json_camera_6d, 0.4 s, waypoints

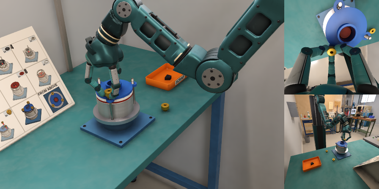R -92 -8 965, 6 86 51, 100 -6 0, 20, tips 0 -18 152, 16 9 152, -16 9 151. Base. Camera 1494, -6 -86 -51
{"arm": {"position": [-0.092, -0.008, 0.965], "rotation": [-0.027, -0.509, 0.860, 0.998, -0.062, -0.005], "gripper": 0.020, "thumb": [0.000, -0.018, 0.152], "index": [0.016, 0.009, 0.152], "middle": [-0.016, 0.009, 0.151]}, "base": [0.000, 0.000, 0.000]}

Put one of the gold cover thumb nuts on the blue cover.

{"arm": {"position": [-0.092, -0.008, 0.966], "rotation": [-0.049, -0.509, 0.860, 0.997, -0.073, 0.013], "gripper": 0.021, "thumb": [0.000, -0.019, 0.152], "index": [0.017, 0.009, 0.152], "middle": [-0.017, 0.009, 0.151]}, "base": [0.000, 0.000, 0.000]}
